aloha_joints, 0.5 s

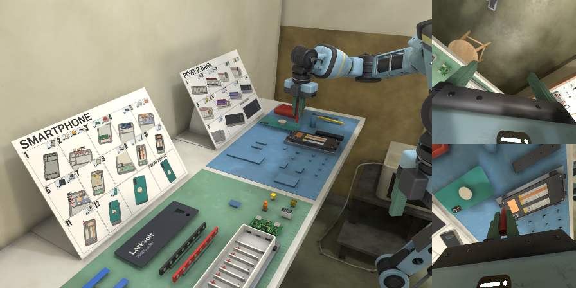R joints 58 59 -33 111 -111 106 160, 438 -376 923, 0 0 -100, -83 56 0, 11. L joints 124 93 -90 138 -80 100 -119, 290 389 1041, 0 0 -100, -25 97 0, 110. Torso joints 453. Base. Camera 529 855 1418, 16 -87 -46, -98 -17 0
[2.167, 1.625, -1.566, 2.414, -1.400, 1.739, -2.081, 1.00, 1.012, 1.025, -0.573, 1.932, -1.930, 1.851, 2.790, 0.10, 0.453, 0.000, 0.000, 0.000]

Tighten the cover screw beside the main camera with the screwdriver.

[2.162, 1.625, -1.571, 2.413, -1.405, 1.736, -2.082, 1.00, 1.128, 0.971, -0.716, 1.917, -1.929, 1.842, 2.482, 0.03, 0.454, 0.000, 0.000, 0.000]
